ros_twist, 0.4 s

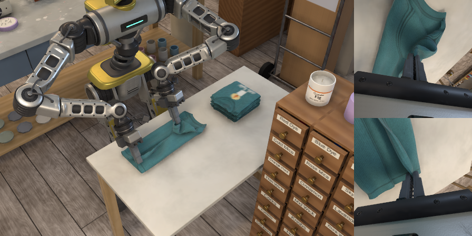R 406 -221 39, 46 2 -89, 89 2 46, 4. L 353 -2 64, 42 1 -91, 86 29 41, 2. Base. Camera 1236 -658 1139, -58 43 -70, 62 79 -2

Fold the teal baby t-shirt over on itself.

right_twist: {linear: {x: -0.006, y: -0.001, z: -0.017}, angular: {x: 0.01, y: -0.10, z: 0.00}}
right_gripper: {position: 0.006}
left_twist: {linear: {x: -0.019, y: -0.003, z: -0.045}, angular: {x: -0.06, y: -0.10, z: 0.16}}
left_gripper: {position: 0.000}
cmd_vel: {linear: {x: 0.000, y: 0.000}, angular: {z: 0.000}}
